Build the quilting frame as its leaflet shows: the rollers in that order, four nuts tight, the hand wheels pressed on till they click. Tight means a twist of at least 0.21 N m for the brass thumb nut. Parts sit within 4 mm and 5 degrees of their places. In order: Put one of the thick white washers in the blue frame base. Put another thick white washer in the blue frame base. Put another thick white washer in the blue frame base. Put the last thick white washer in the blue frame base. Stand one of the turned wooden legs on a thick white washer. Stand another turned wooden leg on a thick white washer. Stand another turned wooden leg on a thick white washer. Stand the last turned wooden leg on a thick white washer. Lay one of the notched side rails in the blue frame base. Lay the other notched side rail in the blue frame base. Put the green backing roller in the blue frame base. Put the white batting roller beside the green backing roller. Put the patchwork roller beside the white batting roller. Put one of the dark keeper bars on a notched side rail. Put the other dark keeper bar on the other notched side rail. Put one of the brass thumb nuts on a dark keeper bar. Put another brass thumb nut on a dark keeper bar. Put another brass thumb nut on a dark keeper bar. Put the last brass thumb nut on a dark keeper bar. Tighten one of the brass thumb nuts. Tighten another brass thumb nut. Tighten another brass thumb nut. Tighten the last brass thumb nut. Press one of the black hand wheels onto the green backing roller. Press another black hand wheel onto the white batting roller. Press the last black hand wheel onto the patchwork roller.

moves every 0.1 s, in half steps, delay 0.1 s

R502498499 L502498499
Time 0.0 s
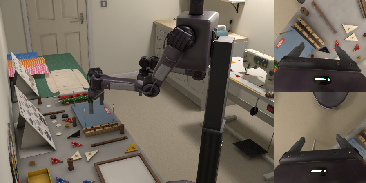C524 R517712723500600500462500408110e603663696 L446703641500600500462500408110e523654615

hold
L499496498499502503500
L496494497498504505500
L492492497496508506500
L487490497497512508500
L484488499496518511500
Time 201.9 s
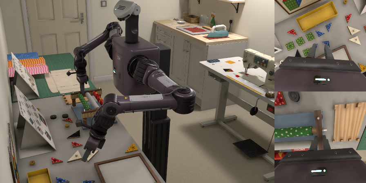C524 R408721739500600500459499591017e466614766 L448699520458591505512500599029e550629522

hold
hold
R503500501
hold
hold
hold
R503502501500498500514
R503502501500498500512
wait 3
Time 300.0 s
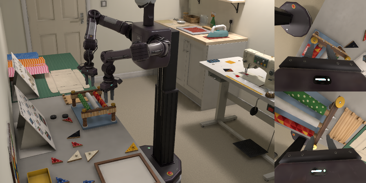C524 R422709745499600500409499541042e426600809 L463708681500600500448500415043e509611631

R520498510500422500500e500504504 L527496514500480500500
R522498509502424499500e497508508 L517498507
R523498511502424499500e501496502
R523496511500422500500
R529496513499422498500e501502511
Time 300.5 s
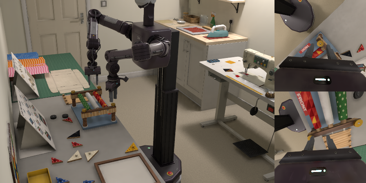C524 R428708747500600500405500468042e427598810 L467708683500600500460500408043e510612630

R529496513500428500500e499508512
R529496513500436500500e502498504
R529496513500458500500
R524498513500482500500
R515498508
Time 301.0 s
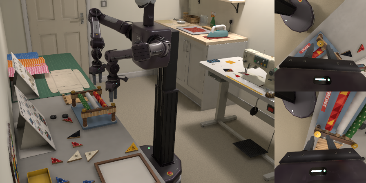C524 R435708751500600500437500423042e427598813 L467708683500600500460500408043e510612630

R506498504
hold
hold
R502514504 L501510502
R502528504 L498524501
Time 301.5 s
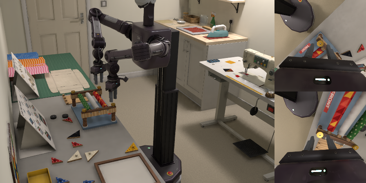C524 R436709751500600500437500422042e427599813 L467709683500600500460500408043e510612631

R499532503e489528496 L496530502
R498532501500498500500e487540502 L497530504
R503526501e489538501 L499524503
R503518501e493528499 L503516501
R503508501 L505508502
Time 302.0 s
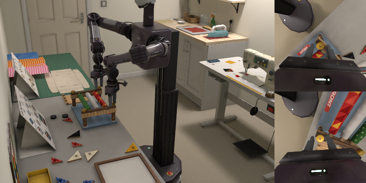C524 R436717752500600500438500422042e424607813 L466716683500600500460500408043e507616631

hold
hold
R502500499500500500460 L500498500500498500460
R500500500500500500460 L500500500500498500460
R501500502500500500460 L503502501500500500460
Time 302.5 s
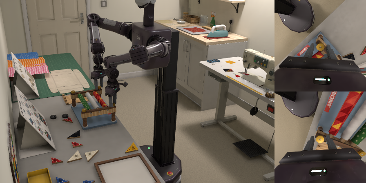C524 R436717751500600500438500422037e424608813 L466717683500600500461500408043e507616631

R504500503500500500463 L503500501
L503498501500500500467
hold
hold
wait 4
R502500499498536501500 L503498501500536500500
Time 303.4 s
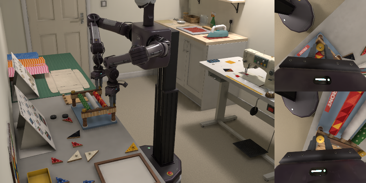C524 R436717752500600501438501422026e424608813 L466717683500600500461500408027e507617631

R503500501498574501500 L503498501500572500500e494486505
R503500501500594500500 L501498502500592500500
R502500499500606500500 L501498502500602500500
R502500499500610500500 L500498500500608500500e494482505
R502500499500610500500 L499498498500610500500
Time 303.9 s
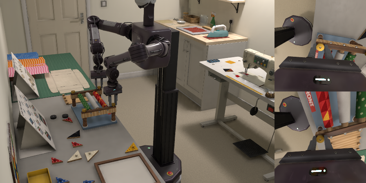C524 R436717752500600500400500500026e424613815 L466717684500600500404500472027e506613632

R502500499500610500500e499516503 L499498498500608500500e495480504
R502500499500610500500 L499498498501608502500
R502500499500612500500 L498498496501608502500e499498503
R502502499500612500500 L496498497498608501500
R502502499500610500500e499512503 L496498497499608503500
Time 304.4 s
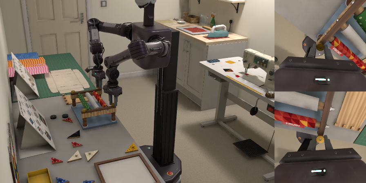C524 R436717752500600500452500588026e424618818 L467717683501600500428501569027e505610634

R502502499500610500500 L496498500501608502500e501508497
R500502500500610500500 L498498501500608500500
R501502502500610500500 L498498501501608502500
R501502502500610500500 L498498501501608502500e502504499
R501502502500612500500e500498491 L499498503500610500500
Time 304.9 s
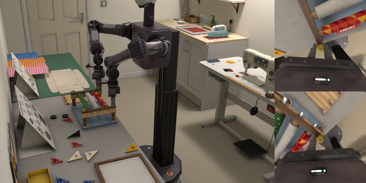C524 R436717752500600500553500585026e424622819 L467717683500600499524500597026e505610633

R501502502500612500500 L498498501500608500500
R501502502500610500500e498506496 L498498501500608500500e501508497
R501502502500610500500e499500494 L499498503500610500500
R501502502502610499500e498492492 L499498503502608499500
R501502502500610500500 L499498503502608499500e503506496
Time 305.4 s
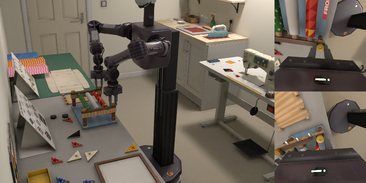C524 R436717752500600500600500494026e424621819 L467717683500600499596500527026e505609634

R503502501500606500500 L499498503500604500500
R503502501500588500500e500512500 L499498503500586500500
R503502501500562500500 L498498501502562499500
R503502501500532500500 L498498501500532500500
hold
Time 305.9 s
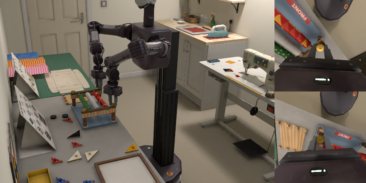C524 R436717752500600500572500430026e424623819 L467717683500600500591500459026e505609634

hold
R503502501500500500515 L498498501500500500516
hold
hold
hold
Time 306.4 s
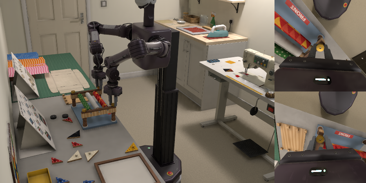C524 R436718752500600500571500430041e424624819 L467717683500600500591500458025e505609634

hold
L501498502500498500500
R503498501500494500500 L504498503500492500500
R503498501500464500500 L505500502500464500500
R501498502500432500500 L504500500500432500500
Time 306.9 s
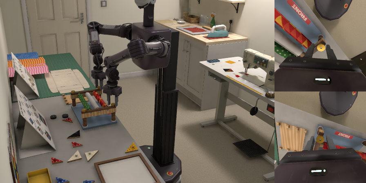C524 R436718752500600500579500439041e424623819 L466717684500600500595500470041e505610634

R501498502500410500500e499484494 L502500499500410500500
R503500501500398500500 L500500500500398500500
R503498501500392500500 L503498501500394500500e504514494
R503498501500392500500 L503498501500392500500
R501498502500392500500 L501498502498390501500
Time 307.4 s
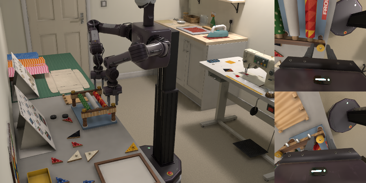C524 R436718752500600500595500531041e423619818 L466717683500600500579500561041e507614632

R501498502500392500500e500482491 L503500501498392501500
R501498502498392501500 L503498501500392500500e505514496
R503500501500392500500 L501498502501392502500
R503498501500392500500 L502500499500392500500
R502498499500392500500e500482491 L502500499500392500500e501512497
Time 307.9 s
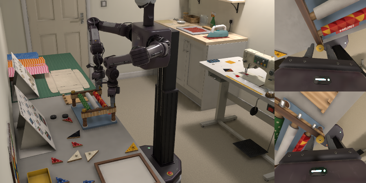C524 R436718752500600500521500598041e424615816 L466717683500600500486500599041e509619630

R501498502500392500500 L501498502500392500500
R501498502500392500500e501482488 L501498502500392500500
R503500501500392500500 L503500501500392500500
R501500502500392500500e501480488 L503498501500392500500e501506502
R502498499499394498500e500492496 L503498501500394500500e495488504
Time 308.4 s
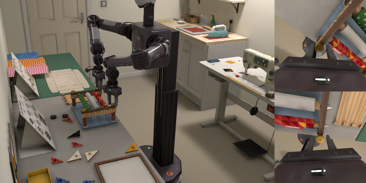C524 R436718752500600500426500567041e424609813 L466717683500600500407500537041e510622630

R502498499499392498500 L503498501500392500500
R503500501498392501500 L501498502499392498500
R503500501498392501500e499510503 L501500502499392498500e493498504
R503498501500392500500 L503500501500392500500e495484503
R501498502500396500500 L501498502500396500500
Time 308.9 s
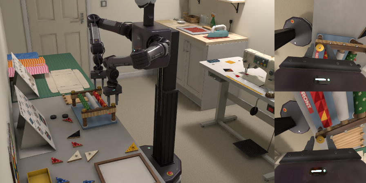C524 R436718752500600500405500469041e424609813 L466717683500600500421500438041e509621630

R503498501500416500500e500500496 L501498502500416500500
R503500501500440500460e498518505 L503498501500440500460
R501500502500468500500 L503498501500468500500
R501498502500490500500
hold
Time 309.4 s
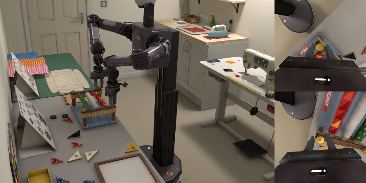C524 R436718752500600500430500429027e424610813 L466717683500600501459501409026e509622630

L502500499498500501500
hold
R503500501500506500500 L503498501500506500500
R503500501500534500500 L503498501500534500500
R503500501500568500500 L503498501500568500500e495486503
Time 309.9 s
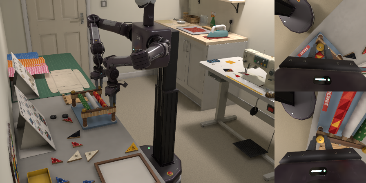C524 R436718752500600500422500437026e424610814 L466717683500600500449500414025e509622630

R503500501500590500500 L502500499500590500500
R503500501500602500500 L502500499500602500500
R503500501500608500500 L501500497500608500500
R503498501500608500500 L499498498500610500500e490480507
R503498501500608500500 L499500498500608500500
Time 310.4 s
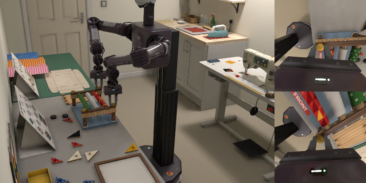C524 R436718752500600500404500528026e423616817 L467717683501600500400501494025e508618631

R503498501500608500500 L499500498500608500500
R503498501500608500500e500510504 L498500496501608502500
R503498501500608500500 L496498497501608502500e493482508
R503498501500608500500 L497498499499608503500
R503498501500608500500 L497498499499608503500
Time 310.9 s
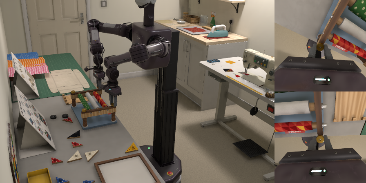C524 R436718752500600500476500597025e424620818 L467717683501600500445500583025e507614632

R503498501500610500500 L496498500499608503500e491480509
R501498502500608500500e500500496 L496498500501608502500
R501498502500608500500e499488494 L496500500501608502500
R503498501500608500500 L495500503501608502500e497502499
R503498501500608500500 L495500503501608502500
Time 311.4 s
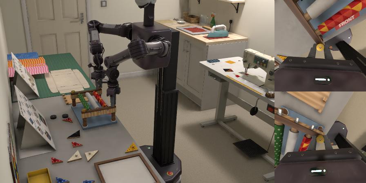C524 R436718752500600500572500569025e424621819 L467717683501600499544500590025e505610633

R503498501500608500500e499496498 L495500503501608502500
R503498501500608500500e499490494 L495500504501608502500e498500501
R503498501500608500500 L497500504503608501500e503510496
R503498501500610500500 L498500505503610501500
R503498501500604500500e499496498 L498500505503604501500
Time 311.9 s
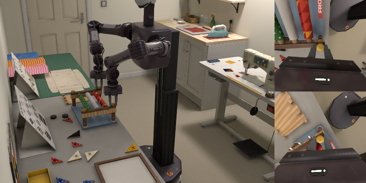C524 R436718752500600500596500471025e424623819 L467717683500600499600500506025e505609633

R503498501500584500500e498486496 L498500505502584499500
R503498501500560500500 L498500505500560500500
R503498501500532500500 L500500504501532502500
R503498501500510500500
L500500504500502500500
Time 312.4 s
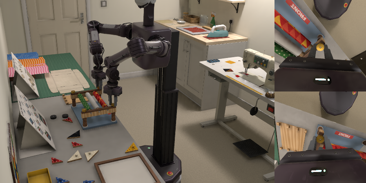C524 R436718752500600500572500430025e423622818 L466717683500600500591500459025e505607634

hold
hold
R503498501500500500516 L500500504501500502516
hold
hold
hold
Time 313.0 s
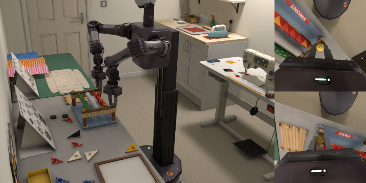C524 R436718752500600500571500430035e423622818 L466717683500600500591500458041e505607634

R501498502 L501498502500498500500
hold
R501498502500494500500 L503498501500494500500
R501498502500466500500 L503500501500466500500
R503498501500434500500e499488494 L503500501500432500500
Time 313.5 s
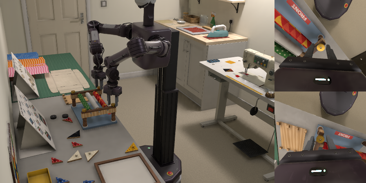C524 R436718752500600500579500439041e424621819 L466717683500600500595500470041e505608634

R502500499500410500500 L503498501500408500500
R502500499500396500500e498482492 L502498499500398500500
R503498501500392500500 L500500500501394502500
R503498501500392500500 L501498502501392502500e505514496
R502500504500392500500 L503498501500392500500
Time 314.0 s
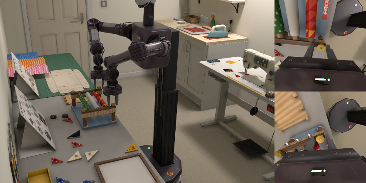C524 R436718752500600501595500531041e423617817 L466717683500600500579500562041e506613632

R501498502500392500500e500482491 L503498501500392500500
R501498502500392500500 L503500501500392500500
R502498499500392500500e500480491 L503500501500392500500
R502498499500394500500 L503500501500392500500
R501498502500392500500 L501498502500392500500e498512501
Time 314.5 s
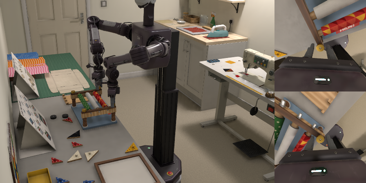C524 R436718752500600501521499598041e424612814 L466717683500600500486500599041e508618631

R501498502499392498500 L501498502500392500500
R503500501499392498500 L501498502498392501500
R503500501498392501500e500498500 L503500501500392500500
R501498502498392501500 L502500499500392500500
R501498502500394500500 L501500502500392500500e498512501
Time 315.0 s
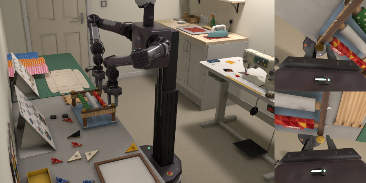C524 R436718752500600500426500567041e424609814 L466717683500600500407500537041e509622630

R503498501500392500500e499504498 L501498502500392500500e495494503
R503500501500392500500 L502498499500394500500e492488506
R503500501500392500500e498502501 L503498501500392500500
R503498501500392500500e498506501 L502498504500392500500
R503498501500396500500 L503500501500396500500e496498502
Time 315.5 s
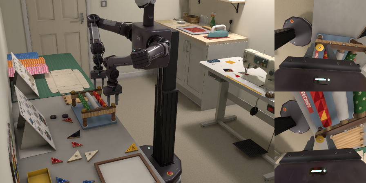C524 R436717752500600500405500470041e424609813 L466717683500600500421500439041e509622630

R501498502500414500500 L502500499500414500500e496490502
R503500501500440500460e498502501 L503498501500440500460
R503500501500468500500 L502498504500468500500
hold
hold
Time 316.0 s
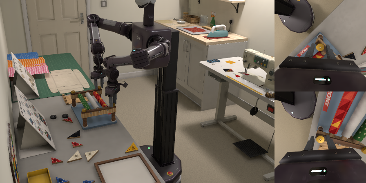C524 R436718752500600500430500428041e424609813 L466717683500600500459500409026e509621630

hold
hold
hold
hold
R503498501500506500500 L502500499500506500500
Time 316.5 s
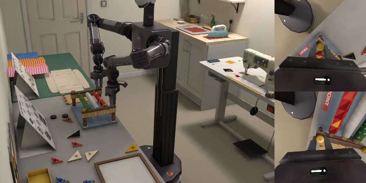C524 R436718752500600500430500429025e424609813 L466717683500600500459500409025e509621630

R503498501500534500500 L502500499500534500500
R503500501500568500500 L502500499500568500500
R503500501500590500500 L502500499500592500500e496488502
R503500501500602500500 L502500499500604500500
R501500502500608500500 L502500499500608500500e492482506
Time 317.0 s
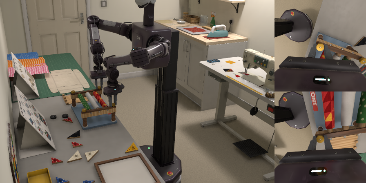C524 R436718752500600500401500487025e424613815 L466717683500600500411500453025e508619631

R501500502500608500500 L501500497500608500500
R500500500500608500500e499514507 L499500498500608500500
R500500500500608500500 L499500498500610500500
R501500502500608500500 L498500496500610500500e494482505
R501498502500608500500 L498500496500610500500
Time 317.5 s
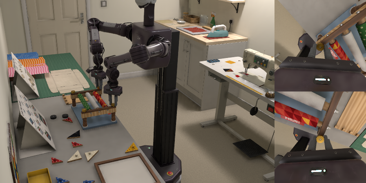C524 R436718752500600500439500579025e423618817 L467717683501600500415500553026e507614632

R501498502500608500500 L496500497498610501500
R501498502500608500500e499512503 L497500499499608503500e493480508
R501498502500608500500 L496500500499608503500
R503498501500608500500 L496500500499610503500e495494504
R503498501500608500500e498500496 L496500500501610502500e500504500
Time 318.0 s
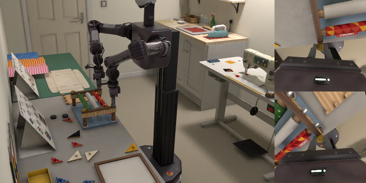C524 R436718752500600500538500592025e424622819 L467717683501600500504500600025e506610633

R503498501502608499500e498492492 L496500500501610502500
R503498501502608499500 L495500503501608502500e495502503
R504498503500608500500 L496500502501610502500e501506497
R502498504500608500500e500496500 L496500502501610502500
R501498502500608500500e499490494 L497500504501610502500e498502501
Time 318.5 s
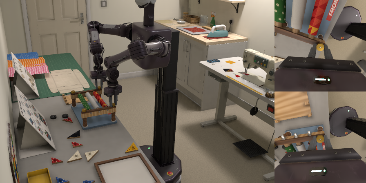C524 R436718752500600500599500513025e424622819 L467717683500600499588500547025e505610633

R501500502500608500500 L497500504501610502500e501508497
R501500502500604500500 L498500505503604501500
R501500502500586500500 L498500505502586499500
R501498502500562500500e500504500 L500500504500562500500
R501498502500532500500 L500500504500534500500
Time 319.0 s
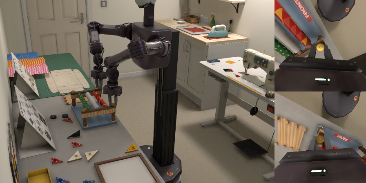C524 R436718752500600500574500433025e424623819 L466717683500600499593500464025e505609634

hold
R501498502500502500500
hold
hold
R501498502500500500516 L500500504500502500516
hold
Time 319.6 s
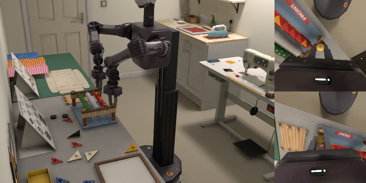C524 R436718752500600500571500430025e424623819 L466717683500600499591500459025e505609634

hold
hold
hold
hold
R504500500500494500500 L504498500500494500500
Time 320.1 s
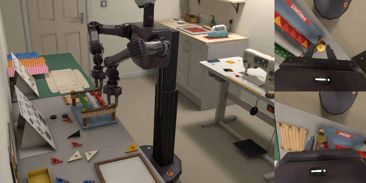C524 R436718752500600500571500430041e424623819 L466718683500600499591500459041e505609634

R503500501500464500500 L503498501501464502500
R503498501500432500500 L503498501501432502500
R503498501500410500500e499486494 L503500501500410500500
R503500501500398500500 L501500502500398500500e502516495
R501498502500392500500 L502498499500392500500
